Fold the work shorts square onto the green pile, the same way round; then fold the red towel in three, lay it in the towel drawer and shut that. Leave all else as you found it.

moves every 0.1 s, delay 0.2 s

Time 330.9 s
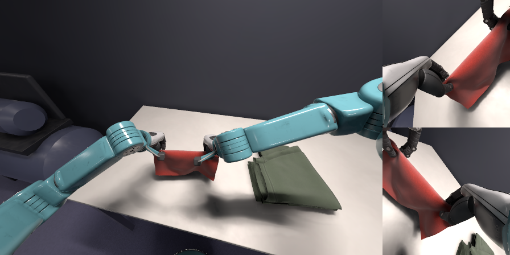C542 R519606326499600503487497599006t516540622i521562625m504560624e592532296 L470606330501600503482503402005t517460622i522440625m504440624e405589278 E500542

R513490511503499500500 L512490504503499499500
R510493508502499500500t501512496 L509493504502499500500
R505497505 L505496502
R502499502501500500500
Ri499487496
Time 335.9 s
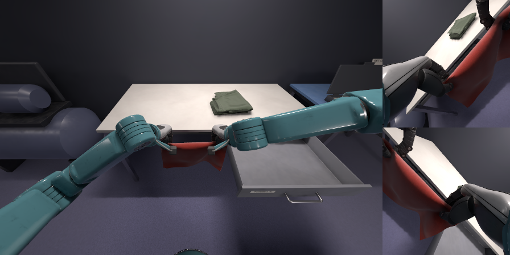C542 R525601332499600509485491598005t516540622i521561625m505560625e600530293 L476600332501600508484508402005t517460622i522440625m504440624e413589282 E500542

B502451499
B503446499
B504441500
B504437500
B504434499
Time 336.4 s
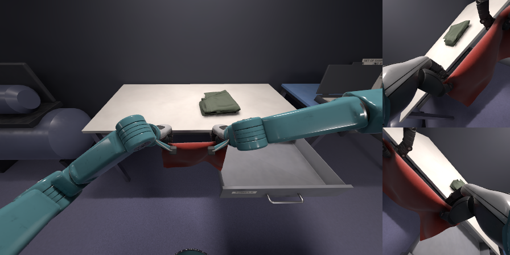C542 R525600332499600509485491598005t516540622i521561625m505560625e602530293 L476600332501600508484508402005t517460622i522440625m504440624e414589282 E500542

B504431499
B504430499
B504429500
B505429500
B505430499
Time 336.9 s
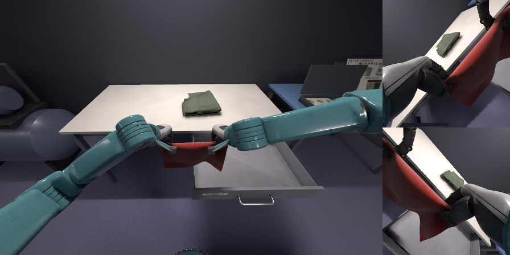C542 R525601332499600509485491598005t516540622i521561625m505560625e602530293 L476600332501600508484508402005t517460622i522440625m504440624e414589282 E500542

B504433499
B503435499
B503439500
B504443500
B504448499
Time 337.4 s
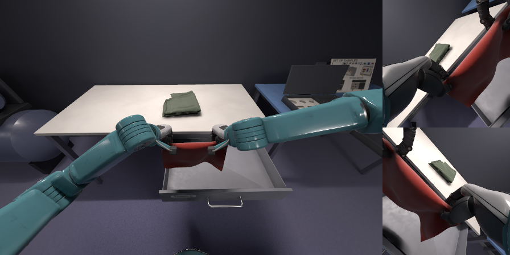C542 R525601332499600509485491598005t516540622i521561625m505560625e601530293 L476600332501600508484508402005t517460622i522440625m504440624e414589282 E500542

B503454499
B502460500
B502467500
B502474500
B501481500
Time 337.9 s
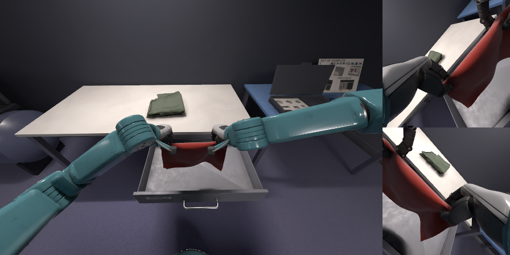C542 R525601332499600509485491598005t516540622i521561625m505560625e599530293 L476600332501600508484508402005t517460622i522440625m504440624e412589282 E500542

B500489500
hold
hold
hold
hold
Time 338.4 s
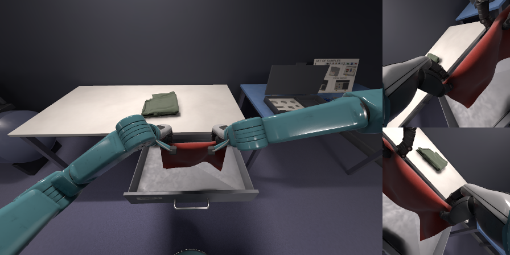C542 R525601332499600509485491598005t516540622i521561625m505560625e598530293 L476600332501600508484508402005t517460622i522440625m504440624e410589282 E500542

hold
hold
hold
hold
hold
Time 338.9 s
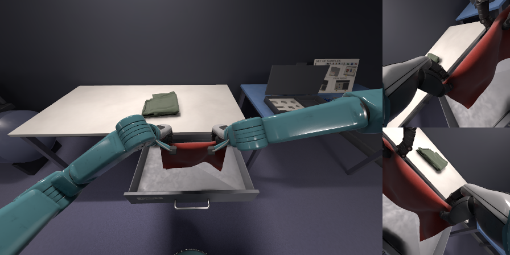C542 R525601332499600509485491598005t516540622i521561625m505560625e598530292 L476600332501600508484508402005t517460622i522440625m504440624e411589282 E500542

hold
hold
hold
hold
hold
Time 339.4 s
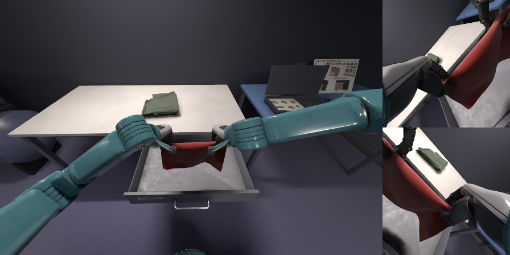C542 R525601332499600509485491598005t516540622i521561625m505560625e598530292 L476600332501600508484508402005t517460622i522440625m504440624e411589282 E500542

hold
hold
hold
hold
R500503500e501506501 L500503500e502505499
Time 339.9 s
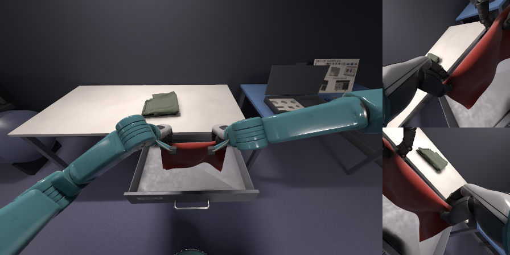C542 R525601332499600509485491598005t516540622i521561625m505560625e598530292 L476600332501600508484508402005t517460622i522440625m504440624e410589282 E500542

R500508500e503518502 L500508500e505515498
R500516501e505529503 L500516500e507525499
R500522501e505536505 L500522501e507531500
R500527500e505540505 L500527501e507535499
R500529500499500500500e504541506 L500530500499500500500e506535497
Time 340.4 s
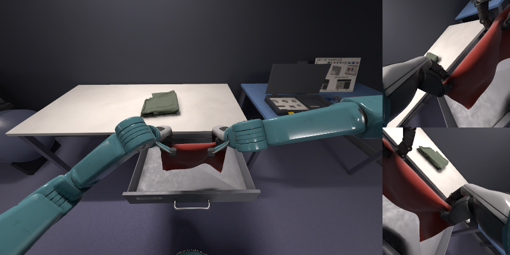C542 R525601330499600509485491599005t516540622i521561625m505560625e599535292 L476601330501600508484508402005t517460622i522440625m504440624e413592279 E500542

R500525500e503534505 L500525500e505531500
R500523500e503531505 L500523500e505529501
R500520500e503529505 L500520500e505528503
R500522500e503531506 L500522500e505529502
R500521500e502530506 L500521501e505528503
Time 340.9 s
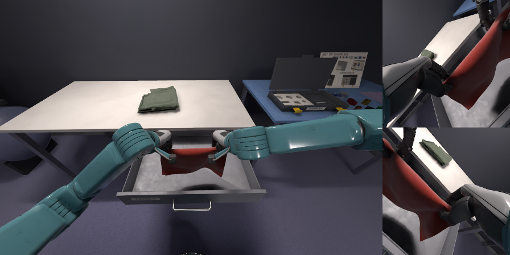C542 R525603326499600508485492599005t516540622i521561625m505560625e601542290 L476603326501600507484507402005t517460622i522440625m504440624e415597274 E500542

R500522500e502531506 L500522500e505528502
R500521500e502530506 L500520500e505528502
R500519500e502529506 L500519500e506528503
R500519500e502530506 L500519500e507528503
R500517500501500500500e502529506 L500517499e508528503
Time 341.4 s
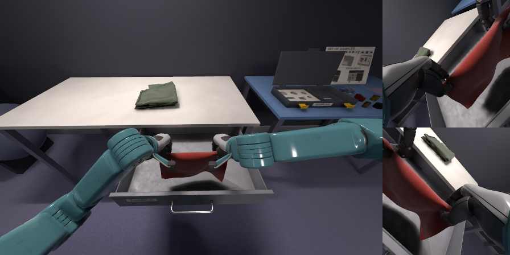C542 R525602320499600508485492599005t516540622i521561625m505560625e602546288 L476602321501600507484508402005t517460622i522440625m504440624e418600270 E500542

R500511499e502525506 L500511499501500500500e510525505
Re501516503 Le509515503
hold
hold
hold
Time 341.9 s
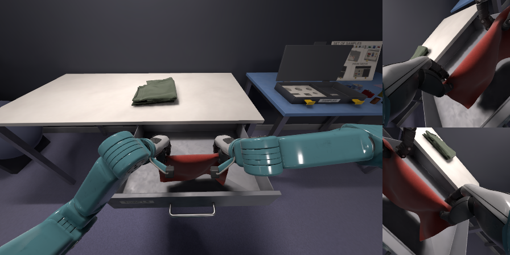C542 R525599317499600509485491598005t516540622i521561625m505560625e603548287 L476599317501600508484508402005t517460622i522440625m504440624e422602268 E500542

hold
hold
hold
hold
L500500500
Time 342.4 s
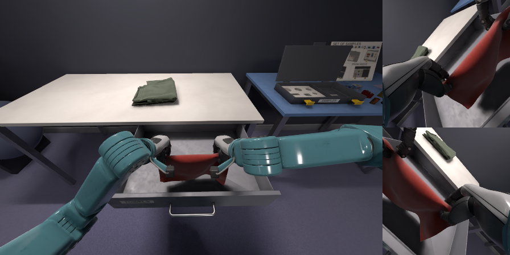C542 R525600317499600508485491599005t516540622i521561625m505560625e603549287 L476599317501600508484508402005t517460622i522440625m504440624e422602268 E500542

hold
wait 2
Le490493505
Le477482513
Le469473518
Le469468519
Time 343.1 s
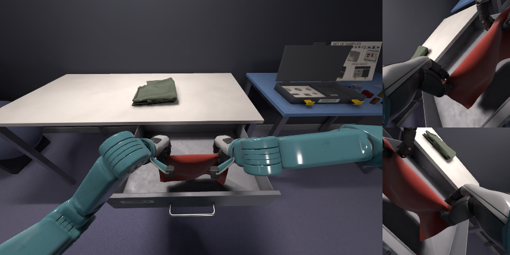C542 R525600317499600509485491599005t516540622i521561625m505560625e603549287 L476599317501600508484508402005t517460622i522440625m504440624e418599271 E500542

L500500500500500500500e472466518
Le475464517
Le478463516
Le481462515
Le484461513
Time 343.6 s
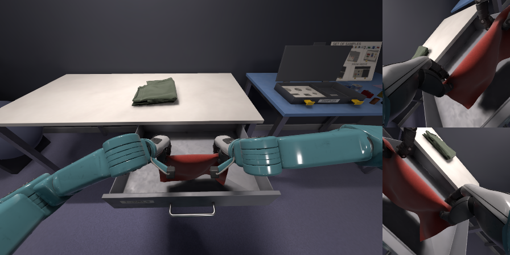C542 R525600317499600508485492599005t516540622i521561625m505560625e603549287 L476600317501600509484509402005t517460622i522440625m504440624e404582280 E500542

Le489471508
hold
hold
hold
hold
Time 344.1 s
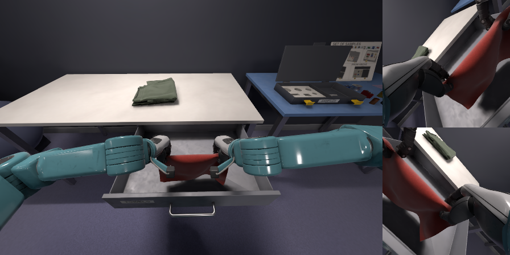C542 R525600317499600508485492599005t516540622i521561625m505560625e603549287 L476600317501600508484508402005t517460622i522440625m504440624e400570284 E500542

R501502499 L499503498
R501506497 L499507496499500500500
R502511496499499500500 L499511495499499500500
R502514497 L499513495499499500500
R502516498498499500500 L499515496499499500500
R502516499498499500500 L499517497498499500500
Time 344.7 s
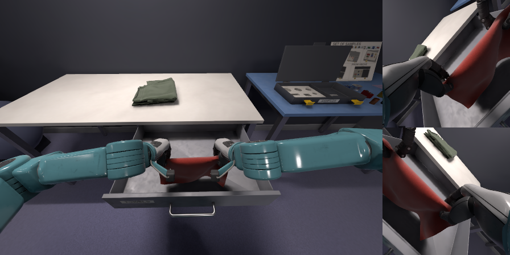C542 R525604315499600507484492598005t516540622i521561625m505560625e603551286 L476604315501600507484507401005t517460622i522440625m504440624e399573282 E500542

R502517500497499500500 L499518499497499501500
R501518502497499499500 L499519502497499501500
R501518505496500499500 L499517505496499501500
R501517508496500499500 L498516508496500501500
R501515511496500499500 L499514511496500501500e500500501
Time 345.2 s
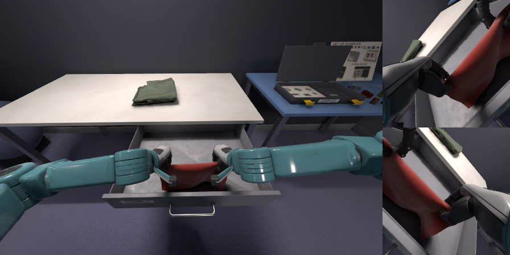C542 R525612315499600503482497598005t516540622i522561625m505560625e604554285 L476612315500600503486503401005t518460622i522440625m504440624e400576281 E500542

R501513514496500499500 L499513513496500501500e501499503
R500512515496501499500 L499512515496500500500e502499503
R500511516497500499500 L499511516497500500500
R501510516497500499500 L499510517497500501500
R501511516497500500500 L499510517497500501500t500487495
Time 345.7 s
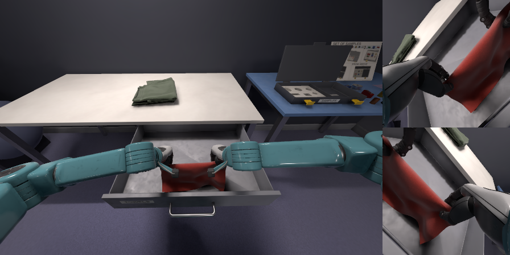C542 R525619322501600495482505598005t516540622i522561625m505560625e601556287 L476619321499600495486495401005t518460622i522440625m504440624e401576281 E500542

R501511516497500500500 L499511516497500500500
R501511516497500499500 L498511516497500500500
R501511516497501499500 L499511516497500501500
R500512516497501499500 L499511516497500501500
R501512515497500499500 L499511515497500501500
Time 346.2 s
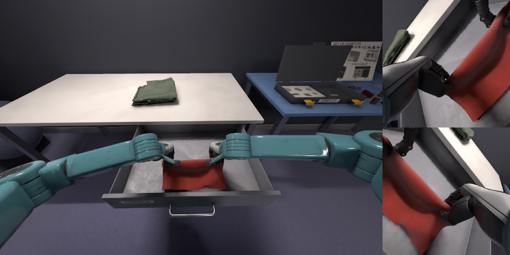C542 R525625330502599489483511598006t516540623i522561625m505560625e597558289 L476625329498599489486489402005t518460622i522441625m504440624e404577283 E500542

R501512515497500499500 L499512515497499500500
R501512515497500500500 L499512515498500500500
R501512515497500500500m500494498 L498512515498500500500
R501512515498500499500 L498512515498500501500
R501512514498500499500 L499512515498500501500
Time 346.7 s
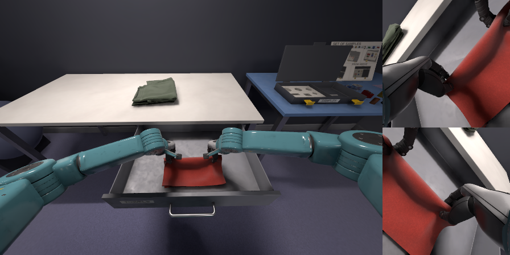C542 R525631337502599484483517597005t516539623i522561625m505559625e593560291 L476631336498599484486484402005t518460622i522441625m504440624e408578285 E500542

R501512514498500499500 L499511514498500501500
R501510513 L499509513498500500500
R501508511499501500500 L499507511
R501506508499501500500 L499505508499500500500
R501503505 L499503505
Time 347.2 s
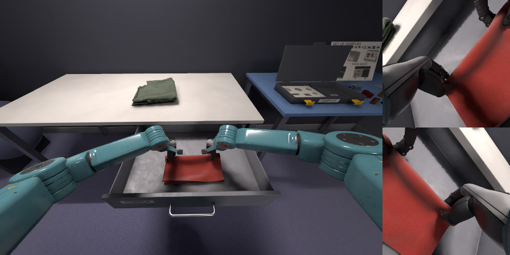C542 R525636343503598480483520597005t516539623i522560625m505559625e588562292 L475636342497598480486480403005t517460622i522441625m504440624e413579286 E500542

hold
hold
hold
R501502501 L499501500
R501503501 L499502501
R502503501t501510497i499490497m500496498 L499502501t499491497i499508498m500503499
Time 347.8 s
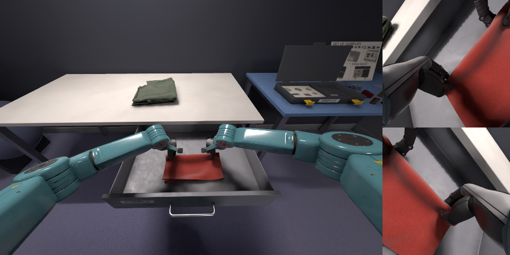C542 R525637345503598480483520596005t516539623i522560625m505559625e587562293 L475637344497598479486479403005t517460622i522441625m504440624e414579287 E500542

R502502501t500499500i499497499m500501499 L499502502t498502500i499501499m500499500
R502502502t499492501i500502500m500504500 L499502502t498509502i499497501m500497501
R501502502t499492501i500502500 L499502502t498509502i500496501m500497501
R501502502t499489501i500506500m499507500 L499501502t498511501i500493500m500494500
R500501502t500493501i500504500m499503500 L500500503i500497500m500498500e501496502
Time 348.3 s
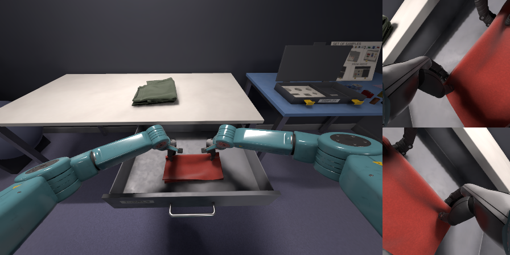C542 R525638345503598480483520596015t515532624i521562625m505562625e586563293 L475638344497598479486479403015t516467624i521438626m504438625e414579287 E500542

R500500503t500492500i500506500m500506500 L500500503t499507500i500494500m500494500
R499500503t500498500i500502500m500502500 L500500503t500501500i500498500m500498500
R499500504t500496500i500506500m500506500 L500501503t500504500i500494500m500493500
R499500505t500499500i500503500m500503500 L500500505t500501500i500498500m500498500
R500499506t500495500i500507500m500506500 L500499506t500506500i500494500m500493500
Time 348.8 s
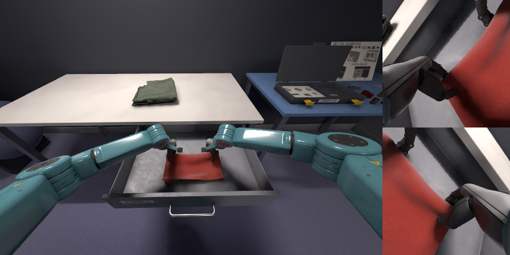C542 R525639347503598480483520596030t515524624i521569625m504569625e585563293 L475639346497598479486479403029t515476624i521431625m504431625e415578288 E500542

R500498506t500498500i500502500m500502500 L500499506t500502500i500498500m500498500
R500497509t500495500i500505500m500505500 L500497508501500500500t500506500i500495500m500495500
R500495511502500500500t500498500i500501500m500502500 L500495511502500500500t500502500i500498500m500499500
R500492511t500496500i500503500m500504500 L500491512503499500500t500504500i500496500m500496500
R500488509503500501500m500502500 L500488510503500500500
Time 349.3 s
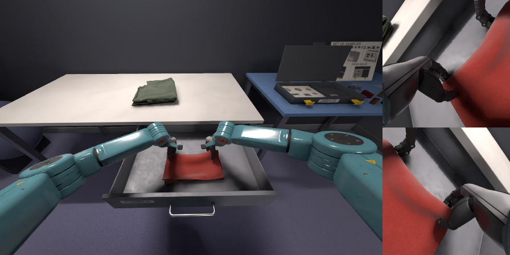C542 R525638351503598481483519597042t515519624i521576625m504576625e583563294 L475638350497598480486480403042t515481624i521425625m504425625e417577289 E500542

R499486506503500501500 L500487506503500500500
R500486502504500500500 L499486501503500499500
R500485499503500500500 L499485499503500499500
R501484497503500501500 L500484498503500500500
R501483497503500501500 L501483497503500500500
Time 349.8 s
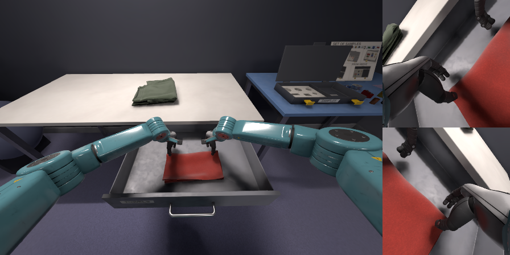C542 R525631353503599486483514598046t515516624i521577625m504578625e585560294 L475631353498599486486486402046t514484624i521422625m504422625e415575289 E500542

R500483496503500500500 L500482495503500500500
R500483493502500500500 L500483493503500499500
R500484489502500500500 L500484489
R501482484502500501500 L500482484502500500500e488493498
R501478479503500501500 L501479479503500500500
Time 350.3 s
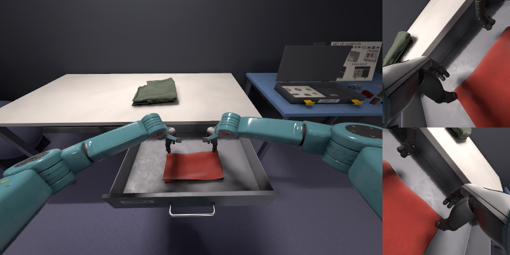C542 R525622351502600491483509598046t515516624i521577625m504578625e590556293 L475622350499600491486491401046t514484624i521422625m504422625e411573288 E500542

R501476474503500501500 L501476474503500500500
R500476472503500500500 L501476472503500499500
R500479470503500500500 L500478471504500499500
R500481469504500500500 L500482469504500500500
R501485468503500501500 L501485468503500500500
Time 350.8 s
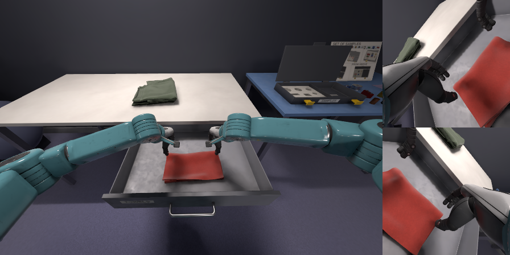C542 R525610338500600498483502599046t515516624i521577625m504578625e598551289 L475610337500600498486498401046t514484624i521422625m504422625e404571286 E500542

R501488468502500501500 L501487467502500500500e492497497
R501490466502500500500 L501489466502500500500
R501491465502500500500 L500491466502500500500
R501492466502500500500 L501493466
R501494468e504497498 L501495468501500500500
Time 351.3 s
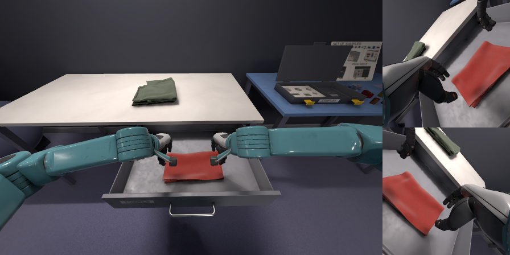C542 R526604320499600503483496598046t515516624i521577625m504578625e604549286 L476604320500600504486504401046t515484624i521422625m504422625e400570284 E500542

R500497474501500500500e500497500 L501497474501500500500
R500499480 L500498480501500500500
R500500489 L500500489
hold
hold
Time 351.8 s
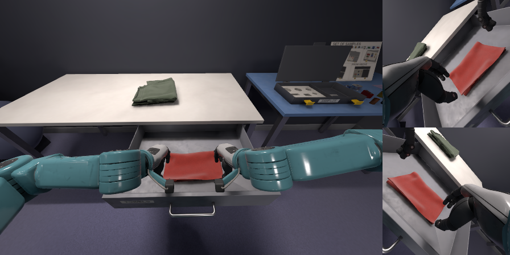C542 R526602309499600506483494598046t515516624i521577625m504578625e604549286 L476602308501600506486506401046t515484624i521422625m504422625e400572283 E500542

hold
hold
R501499501i500501500 L501499500499502498500i500501500m500501500
R504499502t501498500i500502500m500501500 L502499500499504496500t501499500m501500500
R506498503 L503500499499507493500m500502500
R508498503500501500500t500498500i500502500m500502500 L504501499498509491500t500498500i500502500m500502500
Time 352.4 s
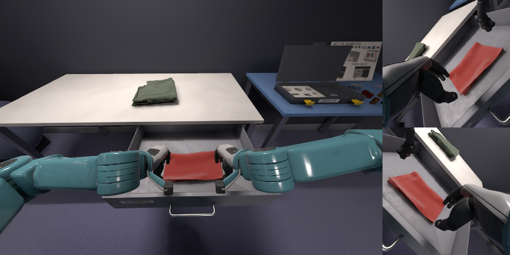C542 R527602309499600505483495598047t515516624i521578625m504578625e605549285 L476602308503600505484505402046t515484624i521423625m504422625e399572282 E500542

R510497504500502500500m500502500 L505502499497510490500t500496500i500503500
R511497504500502500500t500498500i500502500m500503500 L505502498497510489500t500498500i500502500m500502500
R512497504500502500500 L505502496497511489500t500496500i500502500
R512497504t500497500i500502500m500502500 L505501496497511488500t500492498i500505499m500503499
R512496505500501500500i500502500 L505502495497511488500t500499500i500501500m500501500
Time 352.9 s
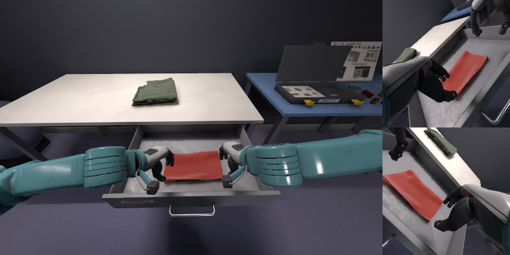C542 R532600311499600505486495599053t515513624i521581625m504581625e609548282 L479603306521598498467505406040t515480624i521426625m504425625e390572274 E500542

R512496505500502500500t500498500i500502500m500502500 L505503494497511489500t500496500i500504500m500502500e484496485
R512496505t500498500i500502500 L505503494498511489500t500502501i500500501e486495486
R513496505500502500500t500498500i500502500m500502500 L506503493498511488500t500498500i500502500m500501500
R514496505t500498500 L506503492497511488500t500501500m500502500
R514497504500502500500t500498500i500502500m500502500 L506504492497511489500t500499500i500502500
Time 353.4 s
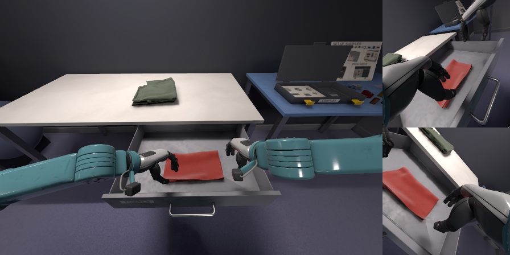C542 R538598313499600505488495599058t515510624i522583625m504584625e615546277 L483604303539591487450509414033t515476624i521429626m504428625e382571266 E500542

R513497505500502500500t500498500m500502500 L505504491497511489500t500498500i500502500m501500500
R513496505500502500500t500498500i500503500m500503500 L506504488498511489500t500493499i500505499m500501500
R515495505500502500500t500498500 L506504482500511489500t500498500i500503500m500504500
R516495506500503500500t500497500i500503500m500502500 L507506474500511489500t500497500i500503500m500502500
R517495506500503500500m500502500 L507507467500512489500t500501500i500500501
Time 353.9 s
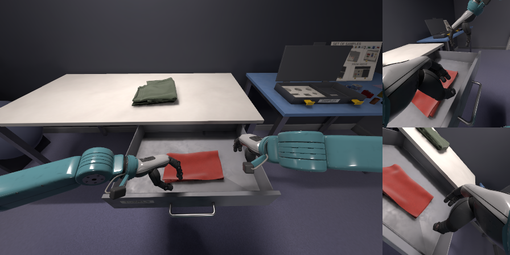C542 R545596316499600505492495600064t515507624i522587625m504587625e620545271 L487605296552582475436517425025t515472624i521434625m504430625e379570262 E500542

R517495506500503500500t500497500i500502500m500503500 L506508464500512489500t500497500i500504500m500504500
R516495505500503500500 L507510464500512489500
R514495504t500498500i499502500 L507511466501511489500i500506499m500504500
R513496503500502499500 L506513471503509490500t500497500i500504500m500504500
R511496503i500501500 L506517475505507491500i500504500m500504500
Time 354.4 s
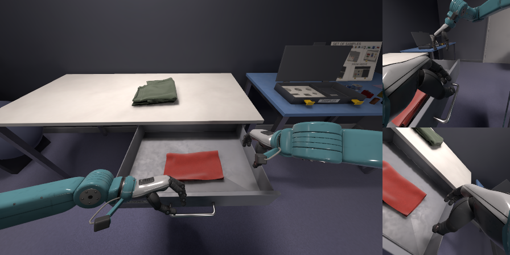C542 R554594318499600505496495600071t515504625i521589625m504590625e624543265 L490609278561571464427531439018t515470624i521438625m504435625e377573256 E500542

R510497502500501500500 L506524478507503491500t500497500i500503500m500505500
R508497502 L505530480508500492500t500497500i500505500m500505500
R507498501 L504533485509499492500t500497500i500505500m500505500
R506498501 L503531490510498493500t500497500i500505500m500505500
R505499500 L503526496511494496500t500497500i500505500m500505500
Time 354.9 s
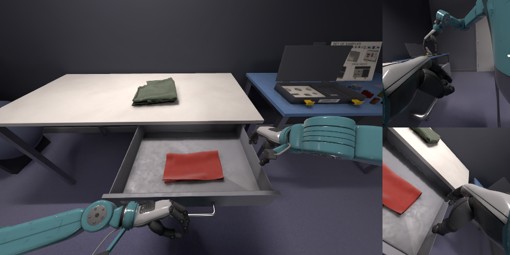C542 R559592319500600505498495600072t515503625i521590625m504590625e626543261 L493622267570565469431549447007t516465624i521445625m504442625e380587242 E500542

R504500500 L502521502511491499500t500497500m500505500
L501517508510489501500t499496500m500504500
R502501500 L501514511509489501500
L501510512508491501500t500496500
R501500500 L501507511505494501500t500496500
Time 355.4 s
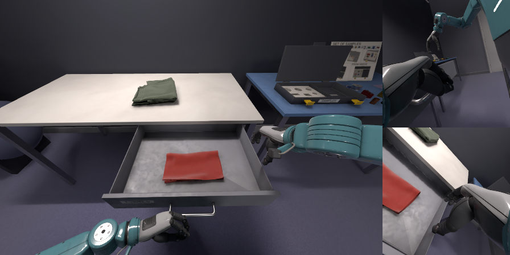C542 R560592320500600505498495600072t515503625i521590625m504590625e627543259 L495632270575566491440561447000t515461624i521449626m504449625e386596226 E500542

L500504507503497501500t501495498i499504498m500502499
Lt501489496i499509496m500504498
Lt501496498i500504498m500502499
Lt501497499i500503499
hold
